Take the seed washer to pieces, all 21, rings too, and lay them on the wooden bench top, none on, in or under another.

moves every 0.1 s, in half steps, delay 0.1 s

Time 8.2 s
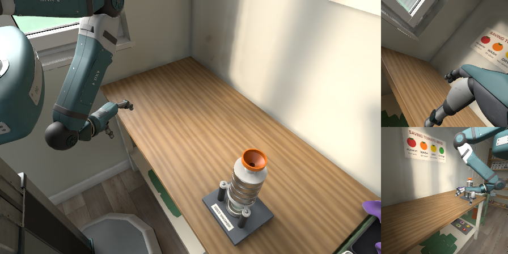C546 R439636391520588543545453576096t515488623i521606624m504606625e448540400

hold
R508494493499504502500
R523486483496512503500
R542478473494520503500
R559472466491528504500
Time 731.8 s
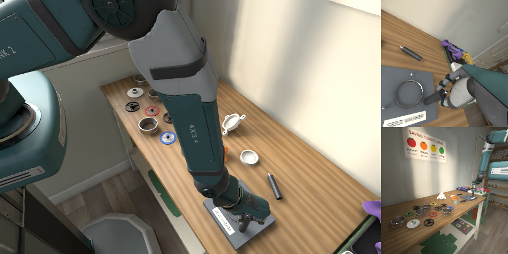C546 R541650311500600500599500485001t504534624i527556626m507544570e485513315

Rt502494500i498505500
Rt509492500i491507500
Rt514493500i486506500
Rt513497499
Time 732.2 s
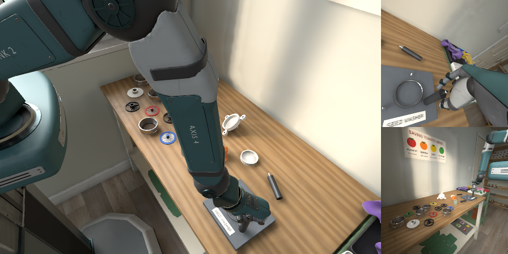C546 R541650311500600500599500485009t504529624i526562626m507544570e486513315

Rt507502499i494497499
Rt503509498i499491498
Rt501513498i501487497
Rt498511498i502488497
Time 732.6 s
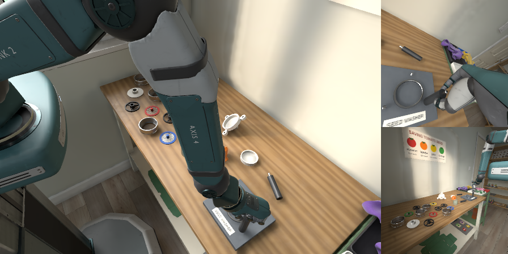C546 R541650311500600500599500485010t516528624i515562625m507544570e486513315

hold
Rt497511498i503488497
Rt497512497i504488496
Rt496513497i504488496
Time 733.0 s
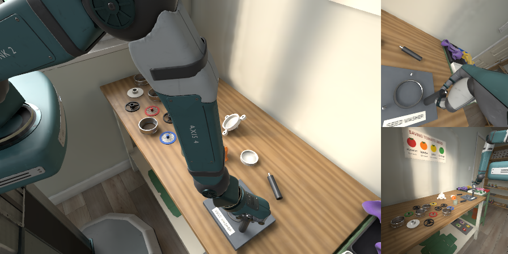C546 R541650311500600500599500485008t515529624i516561626m507544570e486513315

Rt497513497i504487496
Rt498514497
Rt499514498i501487497
Ri500487496
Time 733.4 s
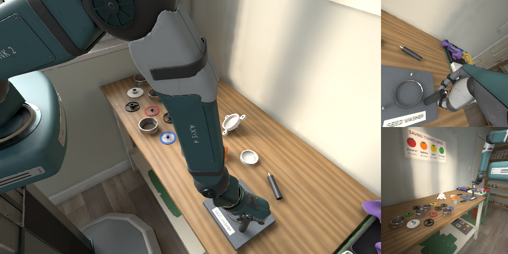C546 R541650311500600500599500485004t508532624i523559626m507544570e486513315

Rt496502500i503497500
Rt495500500i504501500
Rt495498500i503502500
Rt499496500i500504500
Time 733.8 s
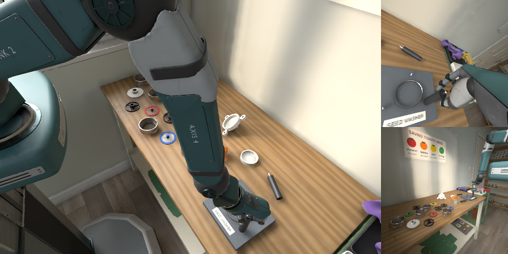C546 R541650311500600500599500485002t502534624i528557626m507544570e486513315

Rt506493500i494507500
Rt513493500i488507500
Rt515495500i488505500
Rt510500499i492500499
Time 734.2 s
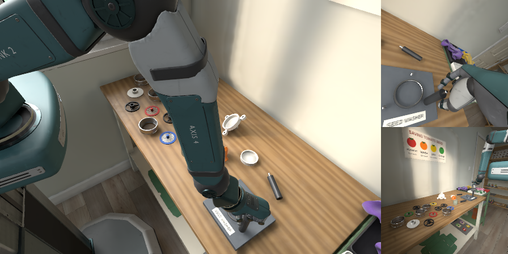C546 R541650311500600500599500485011t507528624i523564626m507544570e486513315

Rt504506499i497493499
Rt501512498i500488498
Rt501512498i502487498
Rt498511498i502488497
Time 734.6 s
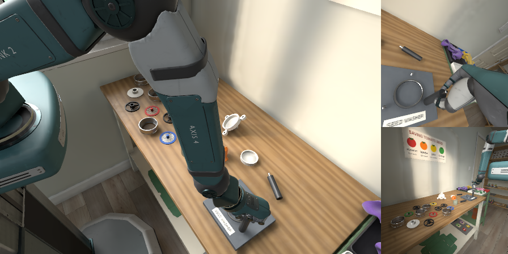C546 R541650311500600500599500485009t516529624i515562626m507544570e486513315

Rt497511497
Rt496511497i503488496
Rt496512497i504488496
Rt497513497i505488496
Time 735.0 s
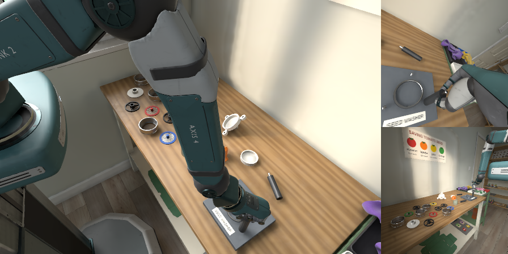C546 R541650311500600500599500485008t514529624i516561626m507544570e486513315

Rt497514497i504487496
Rt498514498
Rt500514498i501487496
Ri499487496
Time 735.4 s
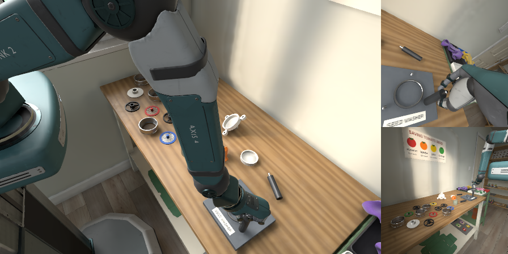C546 R541650311500600500599500485004t507532624i524559626m507544570e486513315

Rt496501500i504499500
Rt495498500i504502500
Rt496496500i502503500
Rt503494500i497506500
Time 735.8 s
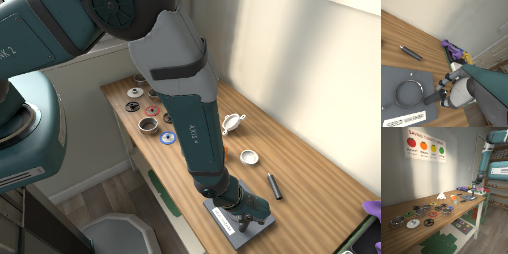C546 R541650311500600500599500485002t502534624i529557626m507544570e486513315

Rt510492500i490507500
Rt515494500i486506500
Rt512497500i490502500
Rt506504499i495496499
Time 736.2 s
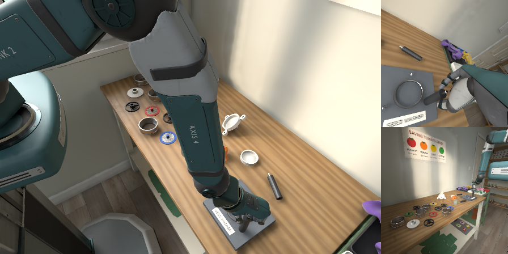C546 R541650311500600500599500485013t510526624i520565626m507544570e486513315

Rt502510498i500490498
Rt501513497i502487497
Rt498511497i502488497
hold
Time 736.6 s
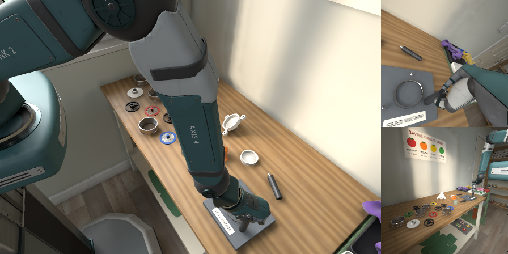C546 R541650311500600500599500485008t516529624i516562625m507544570e486513315

Rt497511498i502489497
Rt497512497i504488496
Rt496513497
Rt497513497i504487496
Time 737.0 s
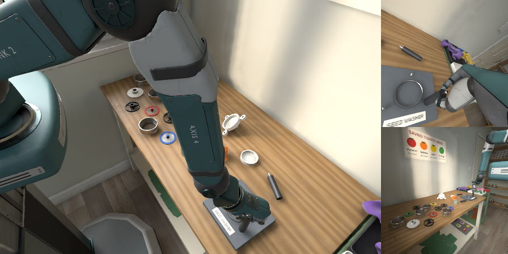C546 R541650311500600500599500485008t513530624i518561626m507544570e486513315

Rt498514498
Rt499514498i501487497
Rt501514498i500487497
Rt496502500i504498500
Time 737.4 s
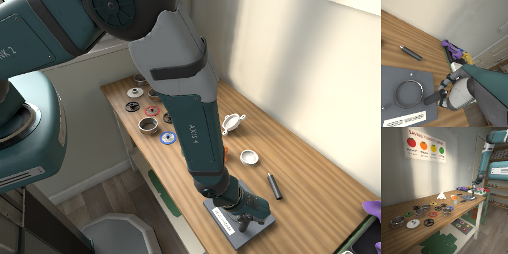C546 R541650311500600500599500485003t507533624i524558626m507544570e486513315

Rt495499500i505501500
Rt495498500
Rt500495500i499505500
Rt507493500i492507500
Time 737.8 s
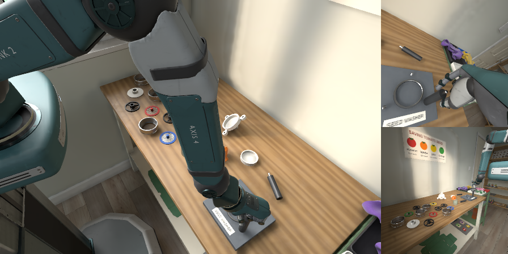C546 R541650311500600500599500485003t501533624i530558626m507544570e486513315

Rt514493500i487507500
Rt514495500i488504500
Rt509501499i493498499
Rt504508498i499492498
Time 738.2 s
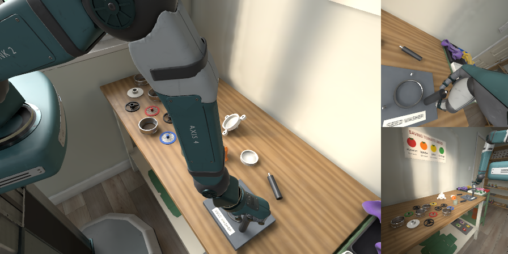C546 R541650311500600500599500485014t513525625i518565626m507544570e486513315

Rt501513497i501487497
Rt498512498i502488497
hold
Rt497511498i502488497
